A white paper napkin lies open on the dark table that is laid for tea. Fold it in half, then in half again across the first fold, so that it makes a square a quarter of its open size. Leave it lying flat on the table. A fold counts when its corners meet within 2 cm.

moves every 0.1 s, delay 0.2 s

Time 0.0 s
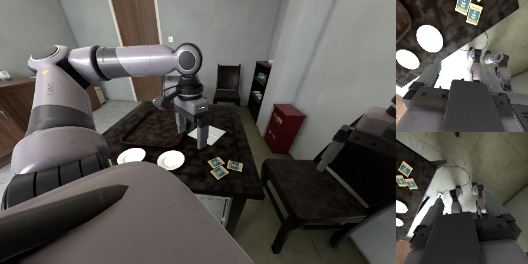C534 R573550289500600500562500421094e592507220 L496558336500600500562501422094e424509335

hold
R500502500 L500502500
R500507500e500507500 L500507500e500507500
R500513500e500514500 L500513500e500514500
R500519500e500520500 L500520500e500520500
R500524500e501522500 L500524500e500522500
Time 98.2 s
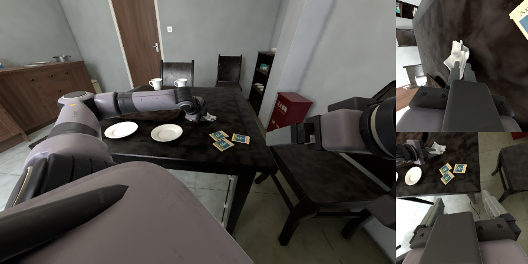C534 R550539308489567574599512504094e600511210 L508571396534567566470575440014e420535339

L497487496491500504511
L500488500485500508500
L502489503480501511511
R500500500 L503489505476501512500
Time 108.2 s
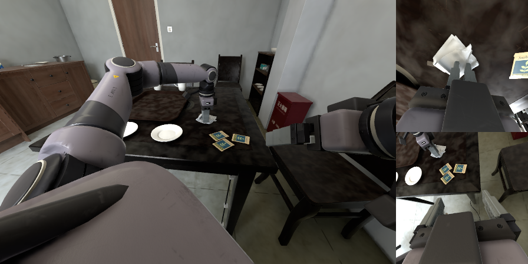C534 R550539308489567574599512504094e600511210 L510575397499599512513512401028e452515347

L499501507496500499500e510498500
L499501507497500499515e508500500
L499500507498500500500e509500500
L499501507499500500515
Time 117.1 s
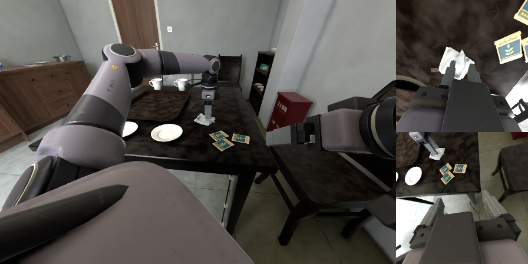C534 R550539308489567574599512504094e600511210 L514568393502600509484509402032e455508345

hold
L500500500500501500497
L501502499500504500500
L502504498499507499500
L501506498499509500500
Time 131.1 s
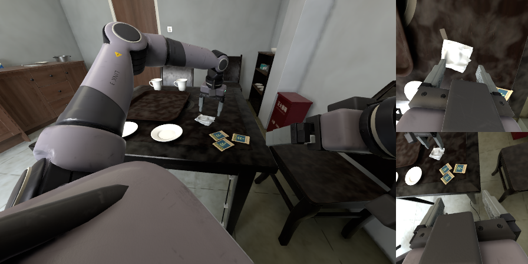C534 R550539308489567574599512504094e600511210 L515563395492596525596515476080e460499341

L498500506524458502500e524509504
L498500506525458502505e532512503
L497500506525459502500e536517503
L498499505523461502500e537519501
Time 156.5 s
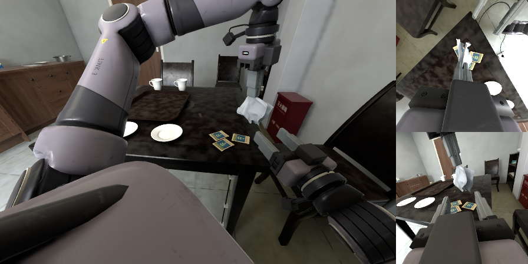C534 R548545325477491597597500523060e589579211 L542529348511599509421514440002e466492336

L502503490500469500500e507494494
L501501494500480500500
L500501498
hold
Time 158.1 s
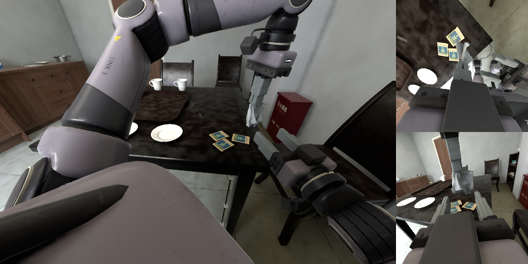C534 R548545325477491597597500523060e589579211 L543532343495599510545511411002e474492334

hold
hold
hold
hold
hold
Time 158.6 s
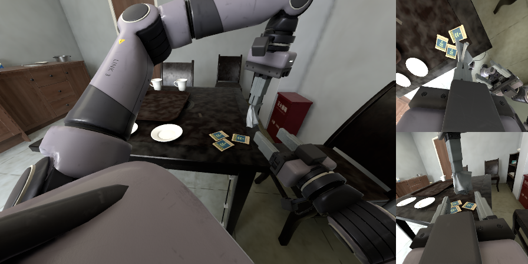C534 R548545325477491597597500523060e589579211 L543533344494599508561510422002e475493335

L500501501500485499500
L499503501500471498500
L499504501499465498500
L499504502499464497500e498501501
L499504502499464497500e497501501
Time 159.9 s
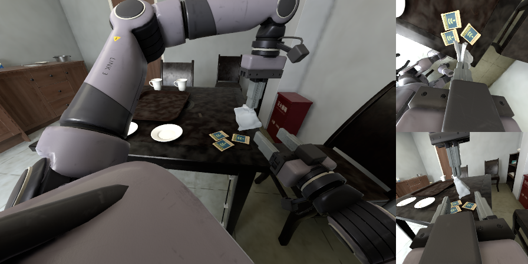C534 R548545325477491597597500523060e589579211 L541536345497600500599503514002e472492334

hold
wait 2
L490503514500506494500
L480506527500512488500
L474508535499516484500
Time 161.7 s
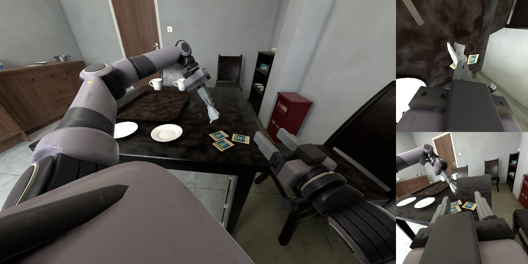C534 R548545325477491597597500523060e589579211 L513550387552583479577444469002e438519345

L492518504497505493500
L495511501498503495500
L498504500
hold
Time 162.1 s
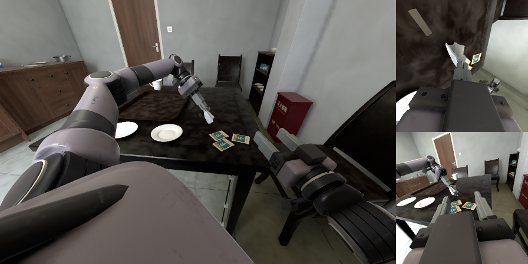C534 R548545325477491597597500523060e589579211 L509558390559575471567434466002e438523346

hold
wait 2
L494506500499501500500
L487513501e494502498
L483517501e490503497
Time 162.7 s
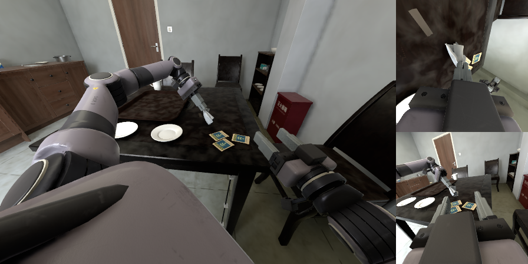C534 R548545325477491597597500523060e589579211 L509558390560574470566433466002e437524346

L484516501
L484517501
L485518502
L487516501
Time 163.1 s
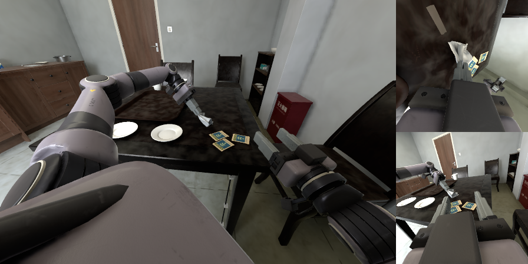C534 R548545325477491597597500523060e589579211 L502564391560574469566433466002e434525345

L489514501
L490512501
L492510501
L495506501
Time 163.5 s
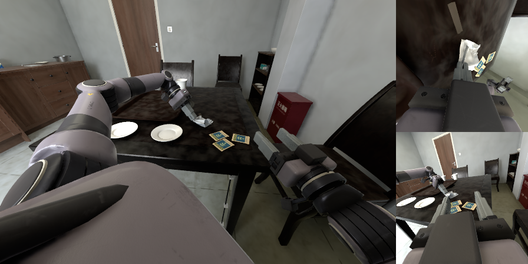C534 R548545325477491597597500523060e589579211 L496571391559574469566433466002e431528344

hold
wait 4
L501500500500500500510
L501499500500500500518
L500498500
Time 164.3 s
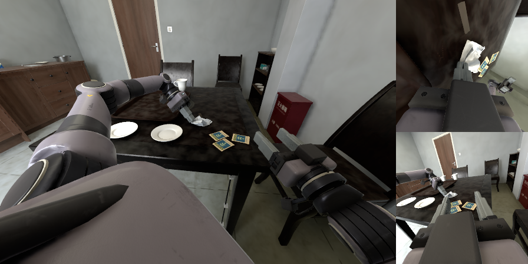C534 R548545325477491597597500523060e589579211 L495573392559574469566433466002e430529344

L499496500500500500524
hold
L499498501
L498498501
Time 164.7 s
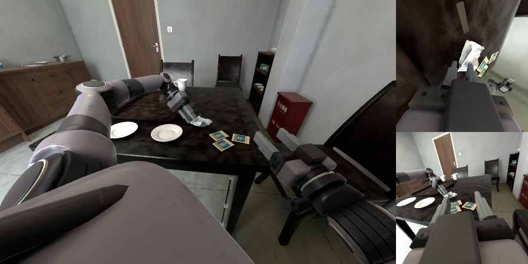C534 R548545325477491597597500523060e589579211 L495572392559574469566433466026e430529344

L498497501
L495491503
L493485506501500501507
L495483507503500505500
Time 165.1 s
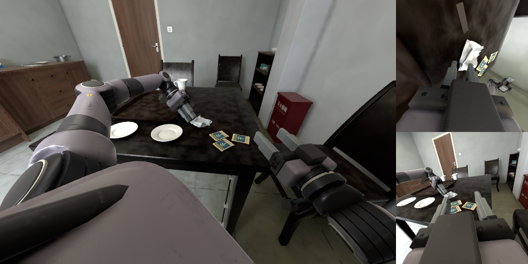C534 R548545325477491597597500523060e589579211 L494571392559574469566433466026e430529344

L500484506505500509517
L505485507506500513500
L509486507507500515510
L512488507508500516500
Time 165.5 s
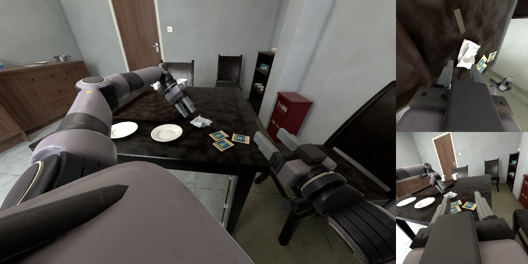C534 R548545325477491597597500523060e589579211 L492565395555579472570439464043e432526344

L513490507508500516511
L517494508508500516500
L520498509508500516510
L522500509508500516500
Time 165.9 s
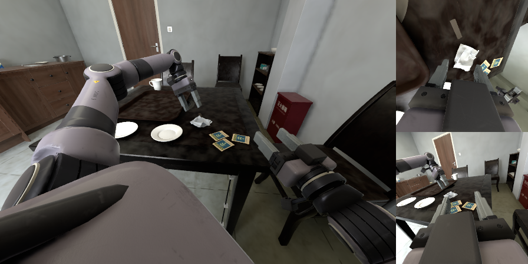C534 R548545325477491597597500523060e589579211 L497560397536592481582460458064e441518345

L522501509508500516511
L523502509508500516500
L521502509508500514500
L514501506505500509500
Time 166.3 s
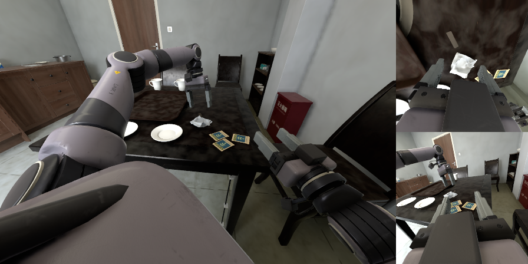C534 R548545325477491597597500523060e589579211 L506559401513599492588485455085e457512346

hold
hold
hold
R500500500 L496503488501506499500
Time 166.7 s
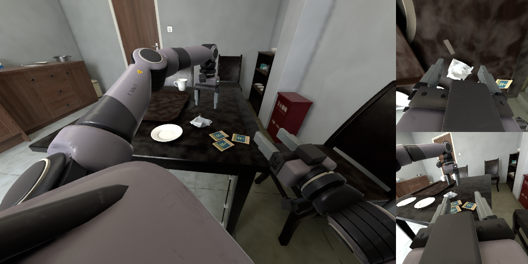C534 R548545325477491597597500523060e589579211 L512560403499600499589500454085e470511345

L493507476501513499500e462489498
L490509470501517499500
L492509472500516500500
L494506482499510500500
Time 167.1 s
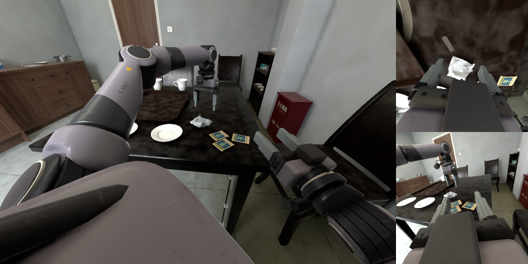C534 R548545325477491597597500523060e589579211 L510561399500600501585500447085e461509345

hold
L500501499500501500500
hold
hold
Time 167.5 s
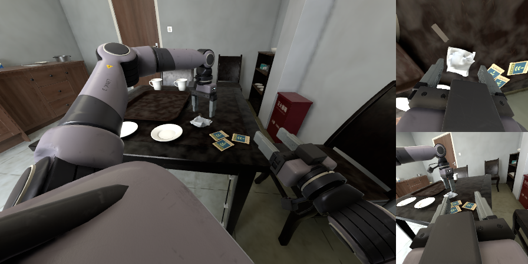C534 R548545325477491597597500523060e589579212 L508563391500600501576500435085e452508344

hold
L500499500503494500505
L500500500507487500500
L499500500510484500500
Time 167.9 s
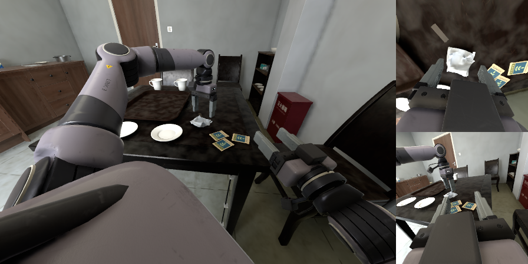C534 R548545325477491597597500523060e589579212 L508563391500600501575500434085e452508344

L499500500510484500500
L500500499510484500500
L500500499510485500500
L499500499510485500500
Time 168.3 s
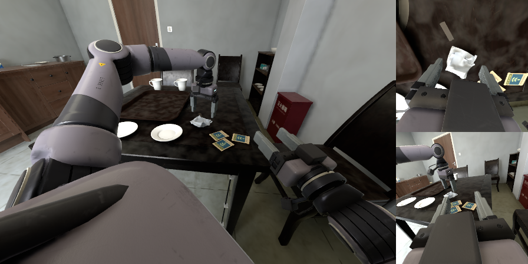C534 R548545325477491597597500523060e589579212 L507563391499599513587507452090e448506343

L499500500510484500500
L499500500510484500500
L500500500509484500500
L499500499509484500500
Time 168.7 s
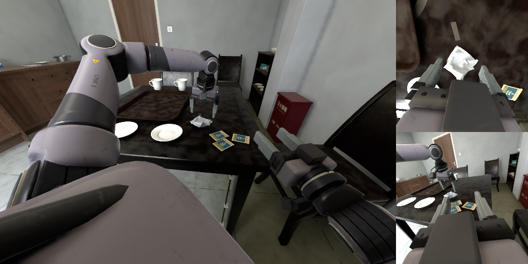C534 R548545325477491597597500523060e589579212 L507563391494596527596513474090e447504341

L499500499510484500500
L499500499510485500500
L500500500510485500500
L499500500510484500500
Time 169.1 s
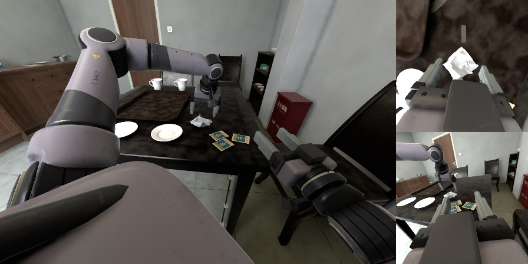C534 R548545325477491597597500523060e589579212 L507563391487591538599515499090e449501340

L499500499509484501500
L499500499509484501500
L500500500510484500500
L499500500510484500500e513501502
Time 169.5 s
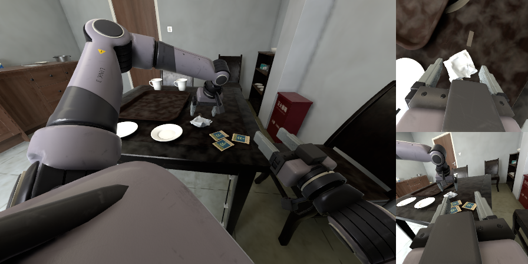C534 R548545325477491597597500523060e589579212 L507563391477585547596513523090e454498339

L499500500510485500500e512506505
L499500500510485500500e511509505
L499500499510484500500e513508504
L499500499510484500500
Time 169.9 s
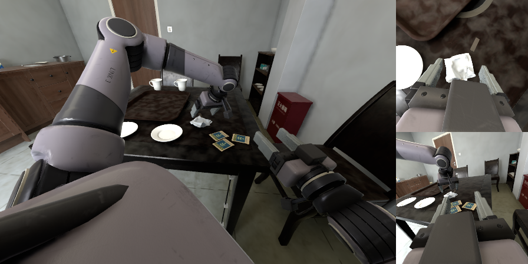C534 R548545325477491597597500523060e589579211 L506563391466578552589509545090e460498340

L499500500509486500500
L500500500505491500500
hold
hold
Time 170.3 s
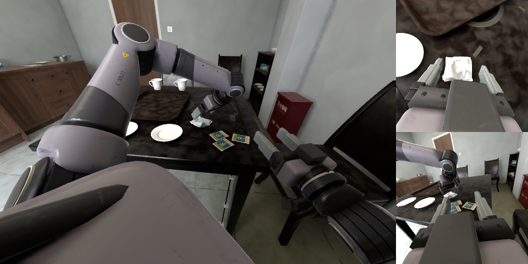C534 R548545325477491597597500523060e589579212 L506563390454571554577500564090e466500341

hold
L499500499499494496494
L499500498497489491488
L499501497495486488500
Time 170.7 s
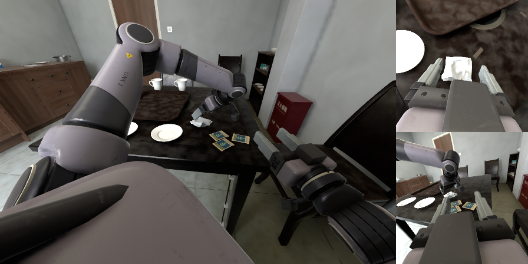C534 R548545325477491597597500523060e589579212 L506563390452570553574500567090e467500340

L498501497495486488493
L498501498495486488500
L499501498496486488494
L499501498496486488500
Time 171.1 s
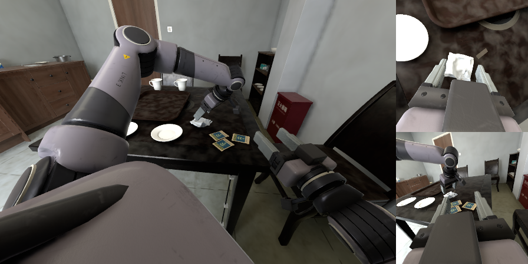C534 R548545325477491597597500523060e589579212 L505563389455579541560494579072e465501341

L499500497496486488494
L499500497495486488500
L499500497495486488494
L498501498495486488500
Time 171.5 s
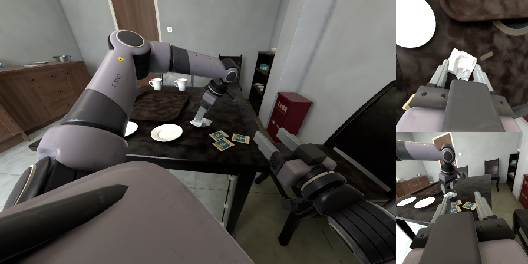C534 R548545325477491597597500523060e589579211 L505564388463589527541490590060e461503342

L498501498496486488494
L499500498496486489500
L499500498496486488495
L499501497496486488500
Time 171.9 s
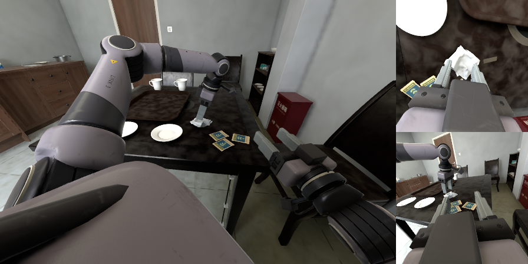C534 R548545325477491597597500523060e589579212 L504564387474596515520491597048e456505343

L499501497495486488494
L499500497495487488500
L499502498496487489500
L499508499498492493500
